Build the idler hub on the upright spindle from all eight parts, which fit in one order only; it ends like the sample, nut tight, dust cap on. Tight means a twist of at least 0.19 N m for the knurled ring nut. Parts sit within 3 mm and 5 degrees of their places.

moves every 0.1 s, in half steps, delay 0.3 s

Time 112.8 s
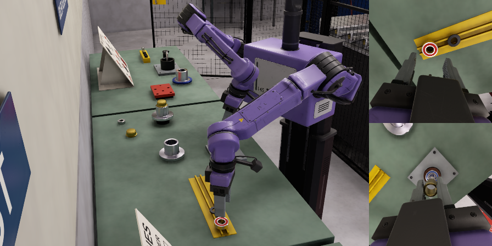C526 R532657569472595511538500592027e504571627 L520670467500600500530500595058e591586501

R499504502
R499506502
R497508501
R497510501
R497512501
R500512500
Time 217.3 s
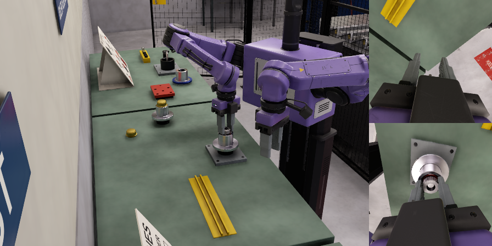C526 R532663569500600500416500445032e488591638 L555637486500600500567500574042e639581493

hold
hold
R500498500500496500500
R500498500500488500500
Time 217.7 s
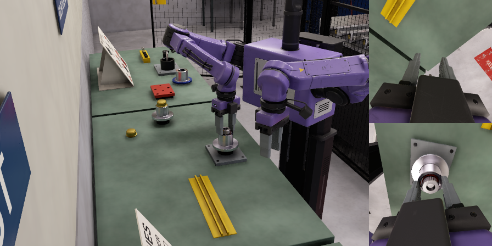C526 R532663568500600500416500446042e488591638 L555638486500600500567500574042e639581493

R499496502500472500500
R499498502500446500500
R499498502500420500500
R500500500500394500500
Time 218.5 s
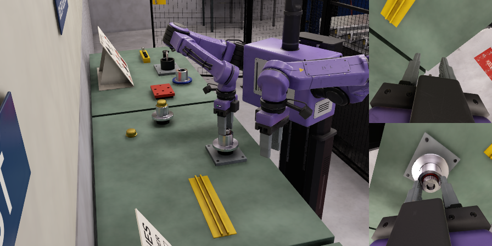C526 R532663569500600500452500412042e488590638 L555638486500600500567500574042e639581493

R501500498500360500500
R501500498500360500500
R500500500498360499500
R500500500498360499500
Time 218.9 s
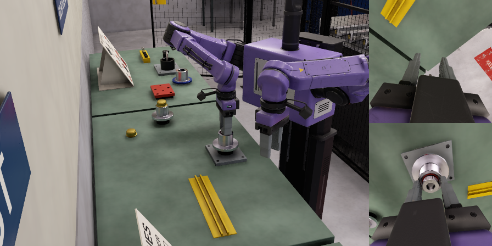C526 R532663569500600500527500404042e489589638 L555638486500600500567500574042e639581493

R499498502500360500500
R499498502500360500500
R500498500500360500500
R500500500500360500500
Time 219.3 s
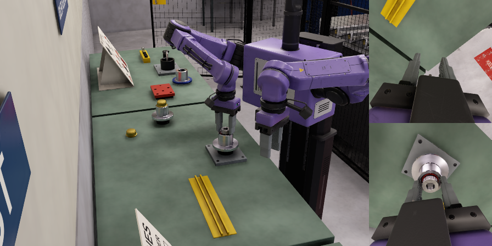C526 R532663569501600500587499451042e489588638 L555638486500600500567500574042e639581493

R500500500500360500500
R500500500500362500500
R500500500500362500500
R500500500500360500500
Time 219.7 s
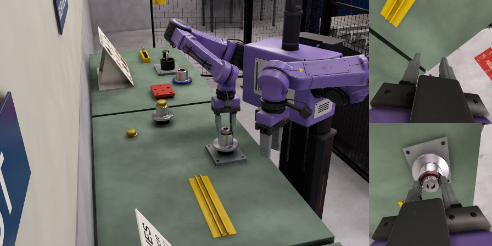C526 R532663569500600501596500527042e490586638 L555638486500600500567500574042e639581493

R500500500500360500500
R500500500500360500500
R499500502501360498500
R499500502501360498500
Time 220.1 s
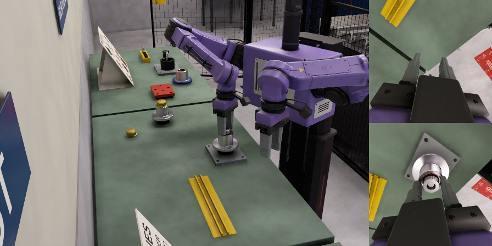C526 R532663569500600500550500587042e490586638 L555638486500600500567500574042e639581493

R500500500500362500500
R500500500500372500500
R500500500500388500500
R500500500500414500500
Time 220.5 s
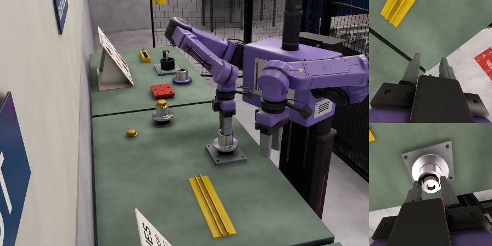C526 R532663569500600500474500596042e491585638 L555638486500600500567500574042e639581493

R500500500500442500500
R500500500500468500500
hold
hold
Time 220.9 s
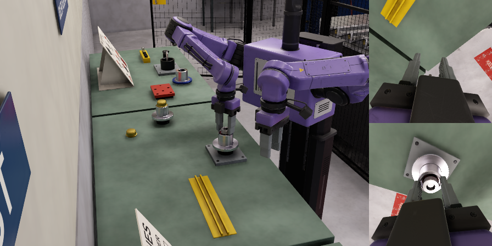C526 R532663569500600500424500565042e491584638 L555638486500600500567500574042e639581493

R500500500500498500460
R500500500500500500460
R500500500500500500468
hold
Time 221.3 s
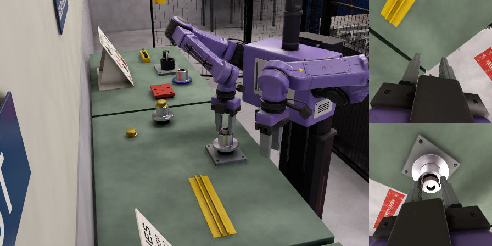C526 R532663569500600500418500557042e491584638 L555638486500600500567500574042e639581493

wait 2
R500500500500502500500
R500500500500506500500
R500502500500516500500
R500502500500530500500
R500502500500544500500
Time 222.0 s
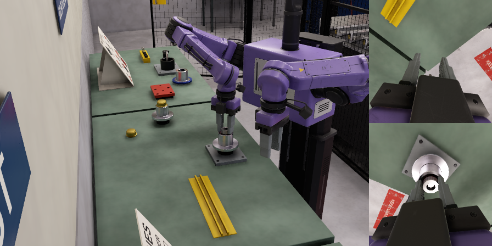C526 R532663569500600500418500557032e491584638 L555638486500600500567500574042e639581493

R500504500500558500500
R500502500500568500500
R500502500500572500500
R500502500500574500500
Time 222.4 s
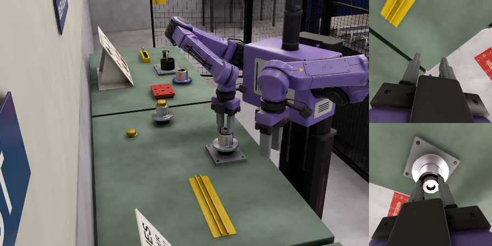C526 R532663569500600500426500567032e491584638 L555637486500600500567500574042e639581493

R500502500500576500500
R500502500500576500500
R500502500500576500500
R500502500500576500500
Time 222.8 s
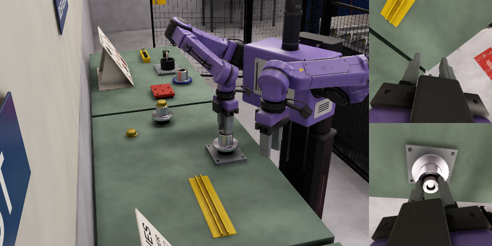C526 R532663569500600500452500588032e491585638 L555638486500600500567500574042e639581493

R500502500500576500500
R501502498500576500500
R501502498500576500500
R501502498500576500500
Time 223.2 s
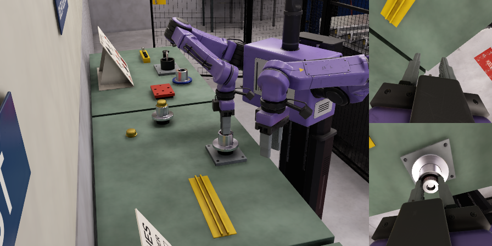C526 R532663569500600500498500600032e491585638 L555637486500600500567500574042e639581493

R501502498500576500500
R501502498500576500500
R501502498500576500500
R501502498500576500500
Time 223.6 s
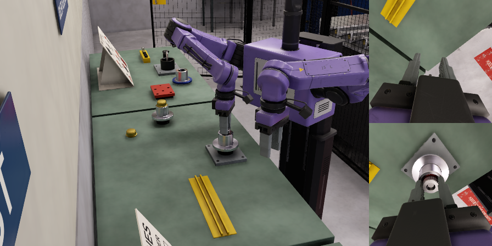C526 R532663569500600500539500592032e490586638 L555637486500600500567500574042e639581493

R501502498500576500500
R501502498500576500500
R501502498500578500500
R501502498500578500500
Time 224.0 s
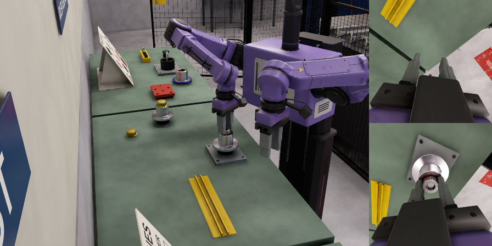C526 R532663569500600500574500568032e490586639 L555637486500600500567500574042e639581493

R499502497500576500500
R499502497500576500500
R499502497500576500500
R499502497500576500500
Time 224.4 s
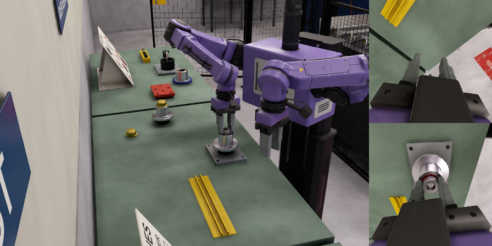C526 R532663569500600500595500531032e490587639 L555637486500600500567500574042e639581493

R499502497500576500500
R499502497500576500500
R499502497500576500500
R499502497500576500500
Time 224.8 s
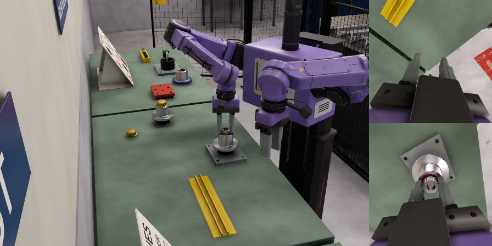C526 R532663569500600500599500489032e489587639 L555637486500600500567500574042e639581493

R499500497500576500500
R499502497500576500500
R497502497500578500500
R497502497500578500500
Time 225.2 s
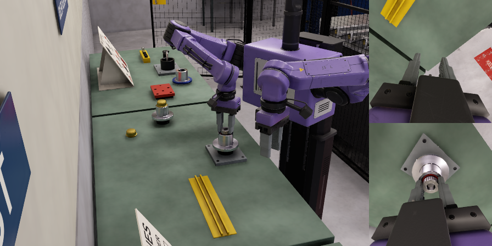C526 R532663569500600500586500449032e489588639 L555637486500600500567500574042e639581493

R497502497500576500500
R497502497500576500500
R496502498500576500500
R496502498500576500500
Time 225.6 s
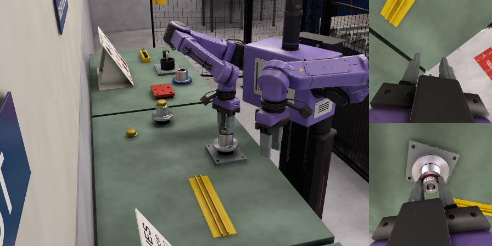C526 R532663569500600500557500418032e489589638 L555637486500600500567500574042e639581493

R496502498500576500500
R496502498500576500500
R496502498500578500500
R496502498500578500500
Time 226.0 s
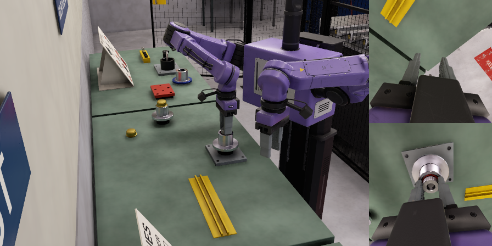C526 R532663569500600500519500402032e489590638 L555637486500600500567500574042e639581493

R496502498500576500500
R496502498500576500500
R498502499500576500500
R497502501500576500500
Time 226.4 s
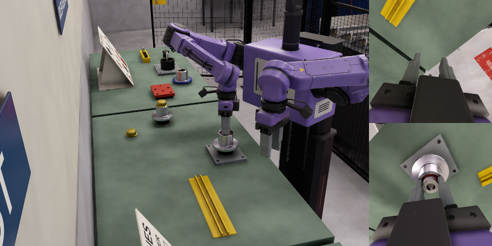C526 R532663569500600500476500403032e488590638 L555637486500600500567500574042e639581493

R497502501500570500500
R497502501500562500500
R497502501500548500500
R497502501500534500500
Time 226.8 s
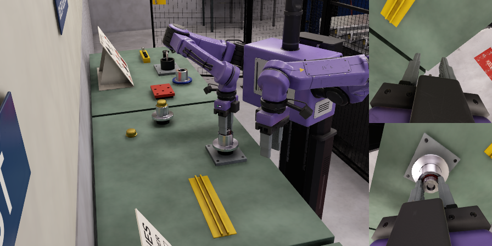C526 R532663569500600500439500421032e488591638 L555637486500600500567500574042e639581493

R497502501500520500500
R500500500500494500500
hold
hold
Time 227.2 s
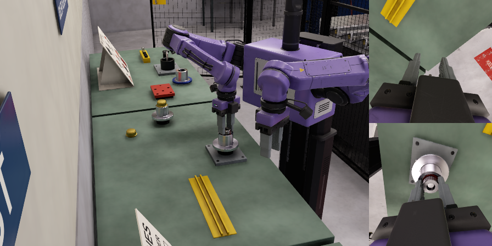C526 R532663568500600500419500441032e488592638 L555638486500600500567500574042e639581493

hold
hold
hold
R500500500500498500500
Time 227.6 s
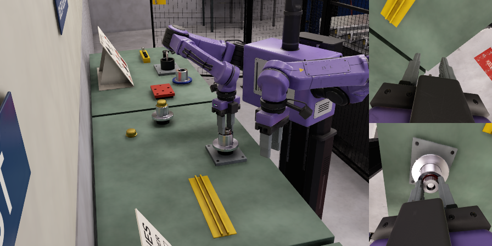C526 R532663569500600500420500441032e488592638 L555638486500600500567500574042e639581493

hold
R500500500500500500500
hold
R500500500500502500500
hold
hold
hold
hold
hold
R500500500500502500500
R500500500500504500500
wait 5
R500500500500502500530
hold
hold
R500500500500502500500
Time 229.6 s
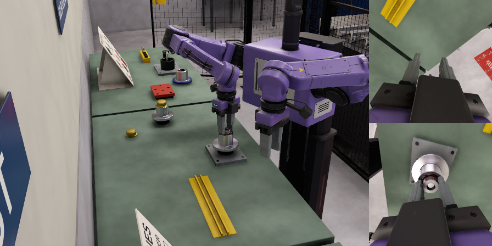C526 R532663569500600500419500441032e488592638 L555638486500600500567500574042e639581493

hold
hold
R500496500500498500500
R500492500500494500500
R500482500500488500500
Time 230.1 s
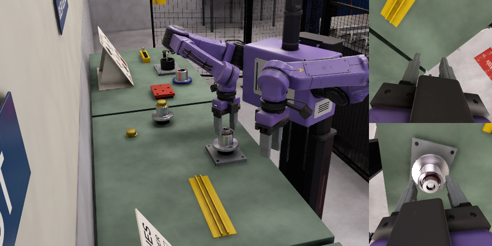C526 R532663568500600500419500442062e488592638 L555638486500600500567500574042e639581493

R499472502500482500500
R499462502500474500500
R497456501500468500500
R490462504501462498500
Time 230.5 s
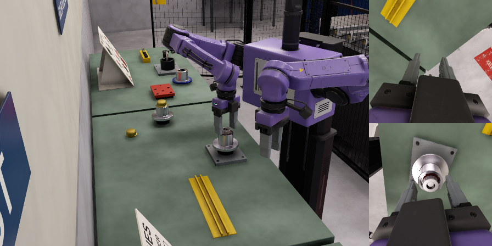C526 R532661568500600500421500439062e488592638 L555638486500600500567500574042e639581493

R480472507501458498500
R472484510500454500500
R467490512500454500500
R465492511500452500500
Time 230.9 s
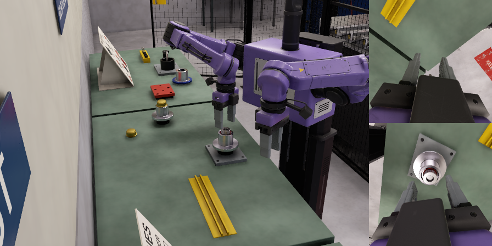C526 R531655569500600500434500425062e489589640 L555638486500600500567500574042e639581493

R463492511500454500500
R463494511500454500500
R462494512500454500500
R462494512500454500500
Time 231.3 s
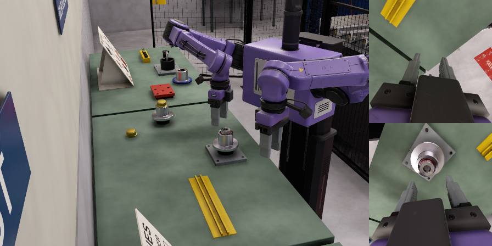C526 R526653571501600500455500410062e488588644 L555638486500600500567500574042e639581493

R462494512500454500500
R465494511499454502500
R465494511499454502500
R465494511500452500500
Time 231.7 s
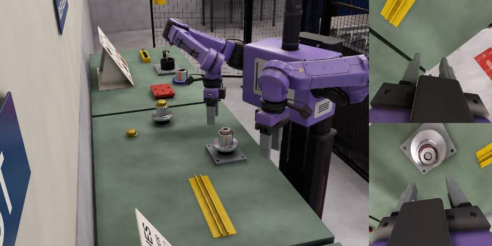C526 R520652572501600500480500402062e488588649 L555638486500600500567500574042e639581493

R463494511500452500500
R462496512500454500500
R462496512500454500500
R462496514500454500500
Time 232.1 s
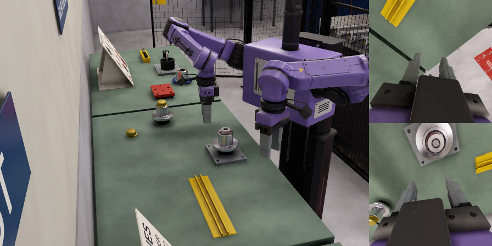C526 R514651574501600500507500400062e488588653 L555638486500600500567500574042e639581493

R461496516500454500500
R457496521500454500500
R451498523499454502500
R449500524499454502500
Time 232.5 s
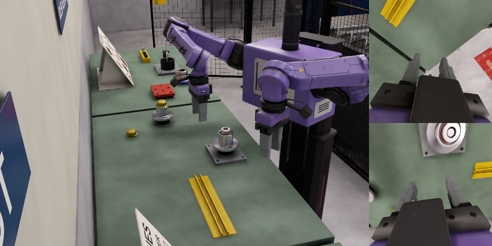C526 R508651576501600500532500405062e488588657 L555638486500600500567500574042e639581493

R447500523500454500500
R447500523502454501500
R447498523502452501500
R446500525500452500500
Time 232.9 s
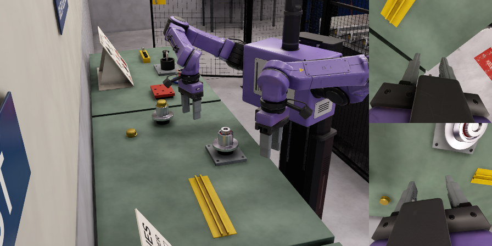C526 R500650580501600500556499417062e488588662 L555638486500600500567500574042e639581493

R448500526500454500500
R448500526500454500500
R449500524499454502500
R447500523499454502500
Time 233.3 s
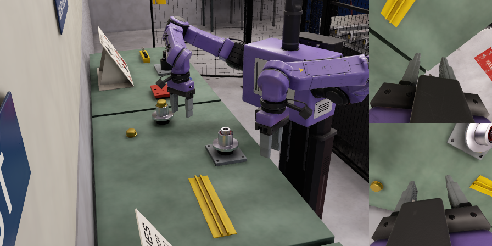C526 R491650584501600500576500435062e489589667 L555638486500600500567500574042e639581493

R446500525500454500500
R446500525502452501500
R446500525502452501500
R446500525500454500500
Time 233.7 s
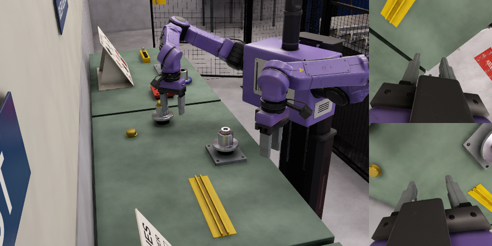C526 R483650588500600500590500456062e489590671 L555638486500600500567500574042e639581493

R448500526500454500500
R447502528500454500500
R448506530500454500500
R446510532499454502500
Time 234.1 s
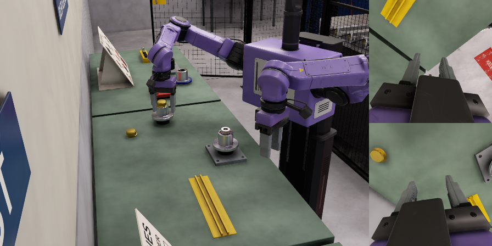C526 R474650592501600501598500482062e490591674 L555638486500600500567500574042e639581493

R447512534499454502500
R446512536499454502500
R446510536500452500500
R446510536502452501500
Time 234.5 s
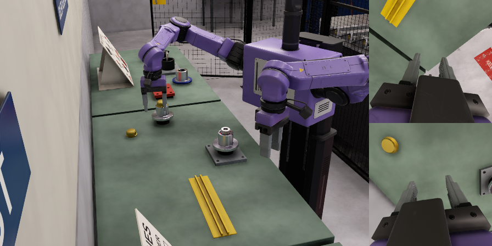C526 R465651597500600500600500508062e490592676 L555638486500600500567500574042e639581493

R447510534502454501500
R447512534502454501500
R447512534500454500500
R448514537500454500500
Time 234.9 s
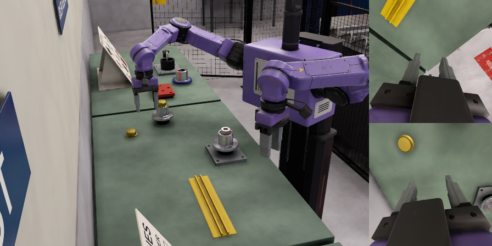C526 R457653602500600500594500534062e491593679 L555638486500600500567500574042e639581493

R448514537500454500500
R446514536500454500500
R447516534500454500500
R454526528499458502500
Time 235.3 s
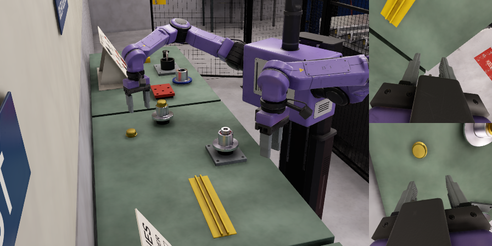C526 R448655608500600500582500557062e491594680 L555638486500600500567500574042e639581493

R465538522499462502500
R479552515500470500500
R490558509500478500500
R497552503500486500500
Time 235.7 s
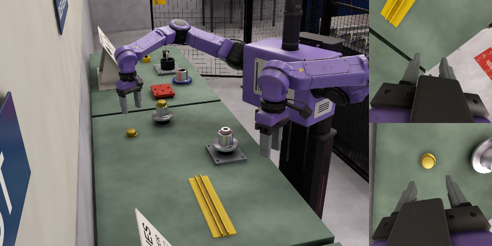C526 R440659613500600500565500576062e490595680 L555638486500600500567500574042e639581493

R500538500499492502500
hold
R500508500
R500502500500498500500
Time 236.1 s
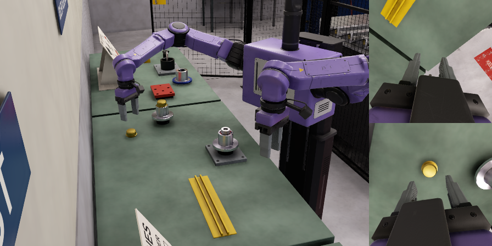C526 R438667615500600500555500583062e489598679 L555638486500600500567500574042e639581493

hold
hold
hold
R500502500
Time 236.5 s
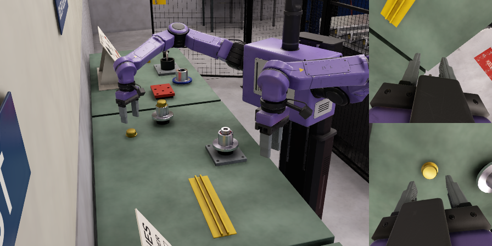C526 R438669615499600500554500584062e489599680 L555637486500600500567500574042e639581493

R500508500
R500516500
R498526499
R498536499
R496546498
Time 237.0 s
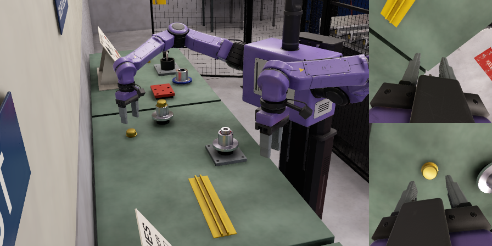C526 R438670615500600500554500584062e489599679 L555638486500600500567500574042e639581493

R498552499
R497554501
R499548502
R499540502
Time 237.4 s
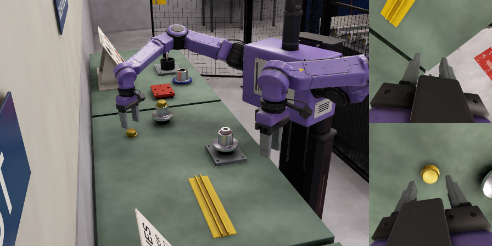C526 R437676614500600500554500584062e488601679 L555638486500600500567500574042e639581493

R500528500
R500520500
hold
hold
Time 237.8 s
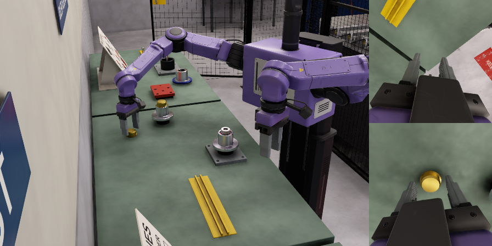C526 R437683615500600500554500584062e487603677 L555638486500600500567500574042e639581493

hold
hold
R502500501500500500460
R500500500500500500460
R500500500500500500460
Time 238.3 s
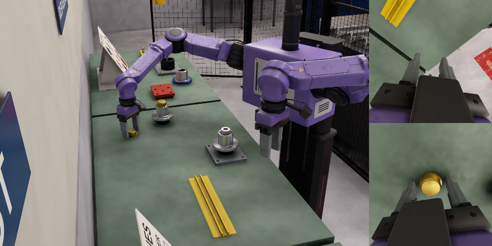C526 R437685614500600500554500584062e487604677 L555638486500600500567500574042e639581493

R500500500500500500490
R500500500500500500490
R500500500500500500490
hold
hold
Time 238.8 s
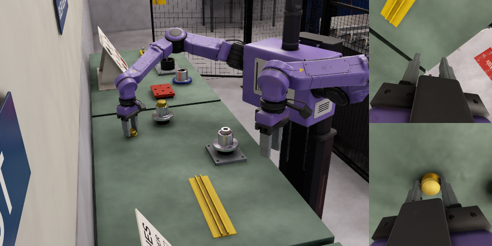C526 R437685615500600500554500584041e487604677 L555638486500600500567500574042e639581493

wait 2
R500494500
R500486500
R500470500
R500452500
R502432501
R503416499
R508406497
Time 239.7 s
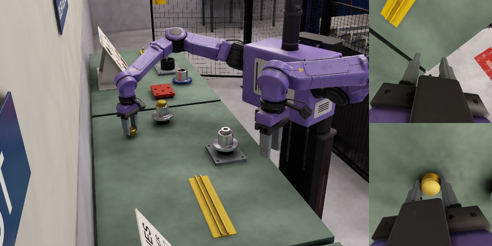C526 R437683614500600500554500584041e487604677 L555638486500600500567500574042e639581493

R515406489
R540422476
R566442460
R586460449
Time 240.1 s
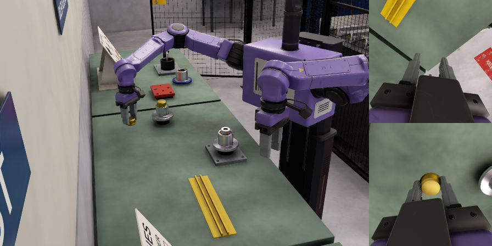C526 R438669614499600500554501584041e489600679 L555638486500600500567500574042e639581493

R595466444e504488500
R599470444
R599470444
R601472445
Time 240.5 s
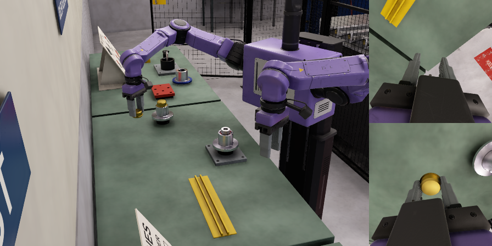C526 R448660608499600500554500584041e490595680 L555638486500600500567500574042e639581493

R601472445
R601474445500498500500
R603478445501494498500
R606484449501488498500
